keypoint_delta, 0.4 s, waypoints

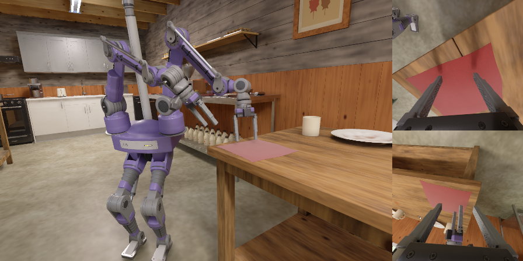R 50 150 858, 59 80 10, -43 21 88, 77. L 223 241 933, 5 98 -17, 99 -2 14, 77. Camera 1021, -1 21 98, 100 4 0

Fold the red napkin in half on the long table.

R546521474495509511493495513 L544493485489501471495505551
